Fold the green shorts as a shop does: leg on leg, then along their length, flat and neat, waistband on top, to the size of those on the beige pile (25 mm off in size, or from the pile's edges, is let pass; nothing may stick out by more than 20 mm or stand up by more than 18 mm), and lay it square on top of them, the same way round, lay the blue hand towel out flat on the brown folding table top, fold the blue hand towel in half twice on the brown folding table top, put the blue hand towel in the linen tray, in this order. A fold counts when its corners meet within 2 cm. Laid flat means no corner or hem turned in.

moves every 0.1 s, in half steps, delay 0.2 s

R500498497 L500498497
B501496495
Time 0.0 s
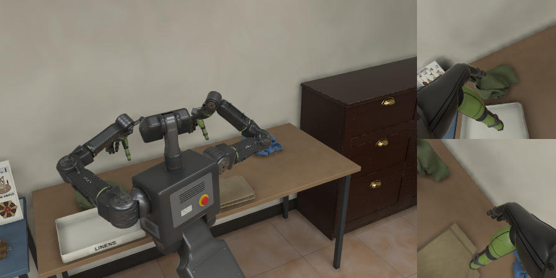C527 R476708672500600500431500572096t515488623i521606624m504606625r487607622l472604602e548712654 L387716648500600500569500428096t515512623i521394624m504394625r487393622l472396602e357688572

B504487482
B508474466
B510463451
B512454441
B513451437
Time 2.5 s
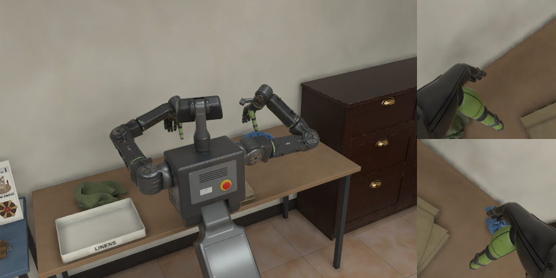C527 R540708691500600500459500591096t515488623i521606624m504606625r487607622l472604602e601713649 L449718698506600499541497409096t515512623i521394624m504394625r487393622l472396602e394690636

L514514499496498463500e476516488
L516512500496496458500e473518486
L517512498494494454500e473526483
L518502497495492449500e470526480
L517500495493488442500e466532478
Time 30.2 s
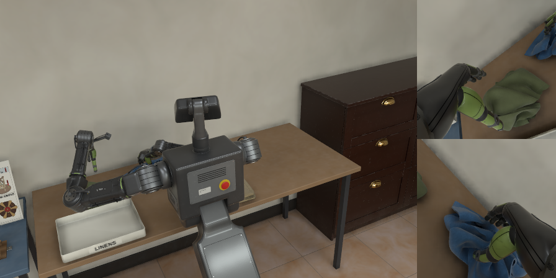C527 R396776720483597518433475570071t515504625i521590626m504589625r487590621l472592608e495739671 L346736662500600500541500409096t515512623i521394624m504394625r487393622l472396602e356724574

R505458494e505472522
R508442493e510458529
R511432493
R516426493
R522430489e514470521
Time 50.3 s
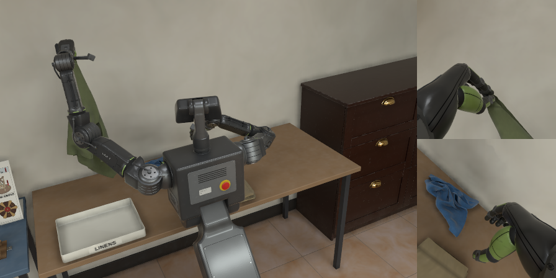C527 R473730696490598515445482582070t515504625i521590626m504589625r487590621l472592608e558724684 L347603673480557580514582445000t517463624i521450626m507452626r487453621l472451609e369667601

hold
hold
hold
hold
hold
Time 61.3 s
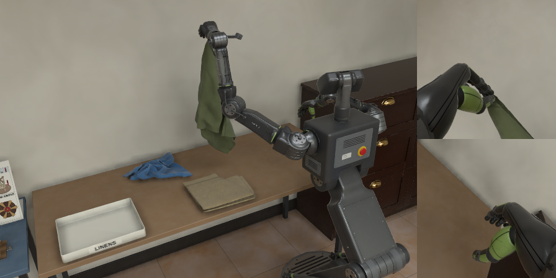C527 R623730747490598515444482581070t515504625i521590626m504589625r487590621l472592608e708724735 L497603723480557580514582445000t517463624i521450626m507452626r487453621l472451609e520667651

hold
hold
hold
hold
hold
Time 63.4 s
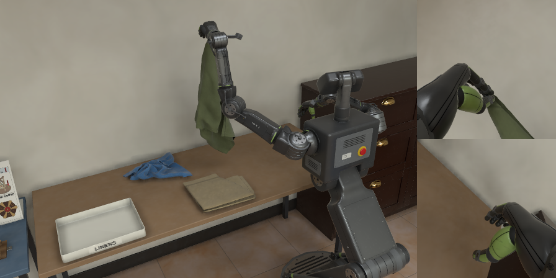C527 R623730747490598515444482581070t515504625i521590626m504589625r487590621l472592608e708724735 L497603723480557580514582445000t517463624i521450626m507452626r487453621l472451609e520667651

hold
hold
hold
hold
hold
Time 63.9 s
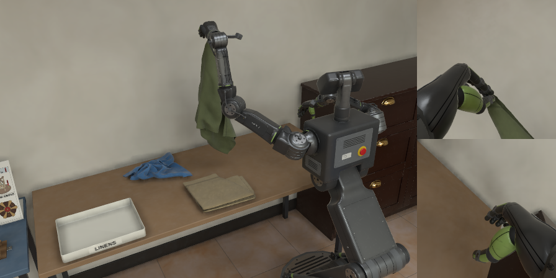C527 R623730747490598515444482581070t515504625i521590626m504589625r487590621l472592608e708724735 L497603723480557580514582445000t517463624i521450626m507452626r487453621l472451609e520667651

hold
hold
hold
hold
hold
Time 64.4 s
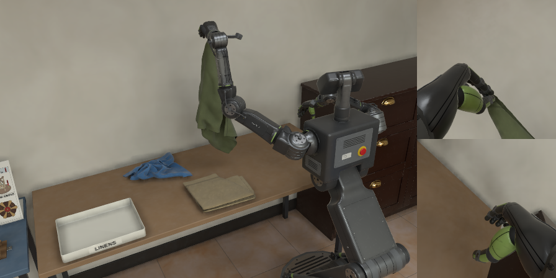C527 R623730747490598515444482581070t515504625i521590626m504589625r487590621l472592608e708724735 L497603723480557580514582445000t517463624i521450626m507452626r487453621l472451609e520667651

hold
hold
hold
hold
hold
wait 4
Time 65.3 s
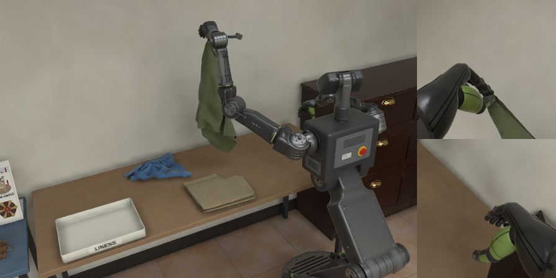C527 R623730747490598515444482581070t515504625i521590626m504589625r487590621l472592608e708724735 L497603723480557580514582445000t517463624i521450626m507452626r487453621l472451609e520667651

hold
hold
hold
hold
hold
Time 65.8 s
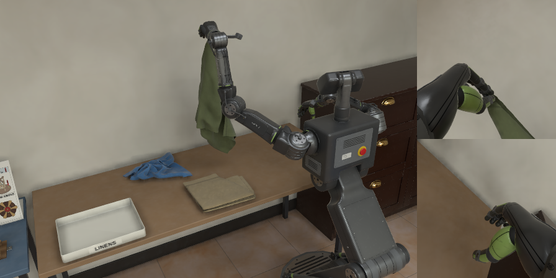C527 R623730747490598515444482581070t515504625i521590626m504589625r487590621l472592608e708724735 L497603723480557580514582445000t517463624i521450626m507452626r487453621l472451609e520667651

hold
hold
hold
hold
hold
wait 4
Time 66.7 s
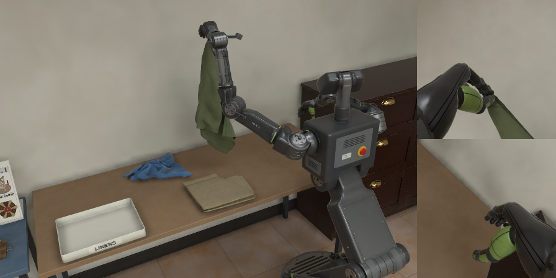C527 R623730747490598515444482581070t515504625i521590626m504589625r487590621l472592608e708724735 L497603723480557580514582445000t517463624i521450626m507452626r487453621l472451609e520667651

hold
hold
hold
hold
hold
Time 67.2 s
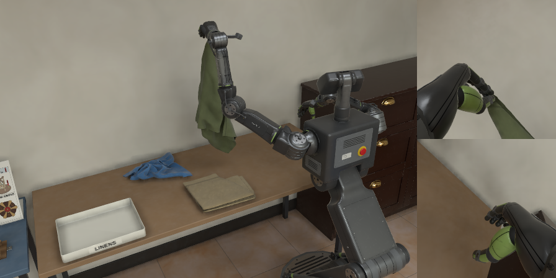C527 R623730747490598515444482581070t515504625i521590626m504589625r487590621l472592608e708724735 L497603723480557580514582445000t517463624i521450626m507452626r487453621l472451609e520667651

R500494500498502506500 L507496501500502500500
R496492502496504512500 L515498504500504500500
R495490503495506516500 L521500509500506500500
R491486505494506521500 L524504512500510500500
R488484506493508525500 L528504513500510500500
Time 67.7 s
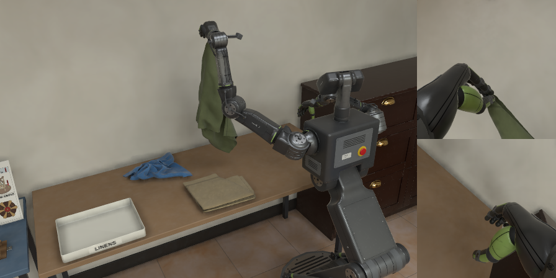C527 R622730747486598513446481582070t515504625i521590626m504589625r487590621l472592608e708724735 L498603724481557580514582445000t517463624i521450626m507452626r487453621l472451609e520667652

R488482506490510528500 L530504514502510501500
R488480506490508528500 L531504512502512501500
R488482506490508528500 L530506511500512500500
R489484504490510528500 L528504510500510500500
R486484504492510529500 L530504511500510500500
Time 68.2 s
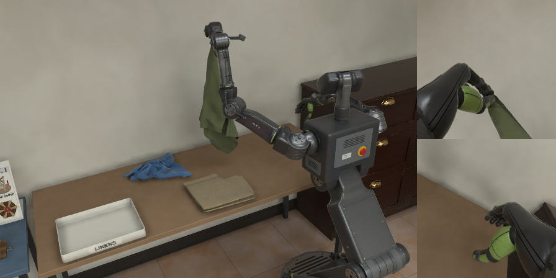C527 R617725749464593507457477587070t515504625i521590626m504589625r487590621l472592608e710728733 L505606728488557582508582444000t517463624i521450626m507453626r487453621l472451609e520669655

R486486504493508528500 L531504512500512500500
R489486504491508526500 L528504513500512500500
R489484504490510528500 L528502513500512500500
R487484503490510528500 L528502513500510500500
R487484503491510526500 L530504514500510500500
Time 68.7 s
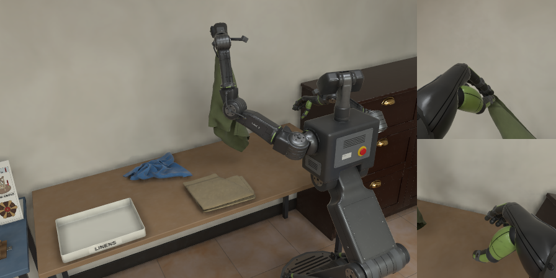C527 R613721750442581504471475593070t515504625i521590626m504589625r487590621l472592608e710734730 L513608732497557582502582443000t517463624i521450626m507453626r487453621l472451609e521671658

R486482504491508526500 L530504514500512500500
R485484506490508528500 L528504513500512500500
R486486504490510528500 L527504511502510501500
R487486503490510528500 L528504513502510501500
R486484501492508529500e484526487 L528506513500512500500
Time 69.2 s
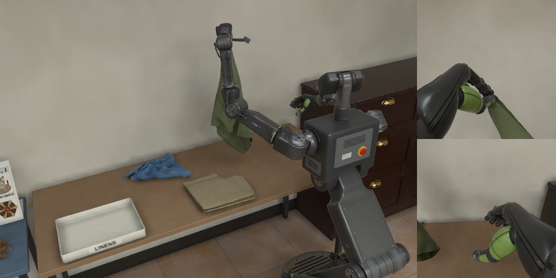C527 R608716752423564503486479597070t515504625i521590626m504589625r487590621l472592608e708741728 L520610737506557582497582443000t517463624i521450626m507453625r487453621l472451609e523673661

R485484503493508528500 L528504513500512500500
R484486500491510526500 L529504516500510500500
R483484502490510528500 L529504516500510500500
R483484502490510528500 L527504514500512500500
R485484503491510526500 L528504513500512500500
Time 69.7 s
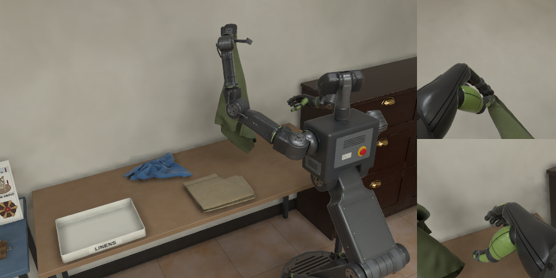C527 R603712754409542505499485599070t515504625i521590626m504589625r487590621l472592608e703749724 L528612741514557581491582444000t518463624i521450626m507453625r487453621l472451609e525674665

R486486504491508526500 L528504513500510500500
R486488504491508526500 L525504510500510500500
R487490503492508522500 L524502509500508500500
R492492501493506518500 L519502508500506500500
R494492501496504515500 L516500505502506501500
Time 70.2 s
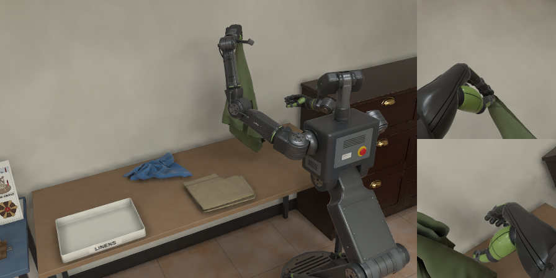C527 R599707755402518511510496599070t515504625i521590626m504589625r487590621l472592608e693758719 L535614745522557579485582445000t518463624i521450626m507453625r487453621l472451609e527675668

hold
L506498499
hold
hold
hold
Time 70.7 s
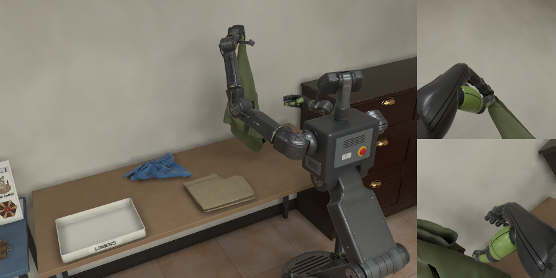C527 R597706756401509513513500599070t515504625i521590626m504589625r487590621l472592608e688762715 L538615747525557578483582446000t518463624i521450626m507453625r487453621l472451609e529676670

hold
hold
hold
hold
hold
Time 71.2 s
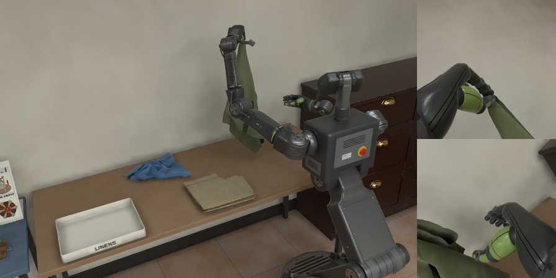C527 R597706756401509513513500599070t515504625i521590626m504589625r487590621l472592608e688762715 L538615747525557578483582446000t518463624i521450626m507453625r487453621l472451609e529676670

hold
hold
hold
hold
hold
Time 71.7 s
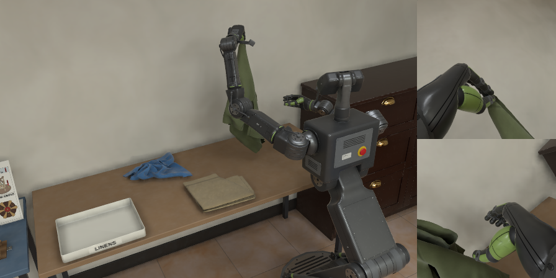C527 R597706756401509513513500599070t515504625i521590626m504589625r487590621l472592608e688762715 L538615747525557578483582446000t518463624i521450626m507453625r487453621l472451609e529676670

hold
hold
hold
hold
hold
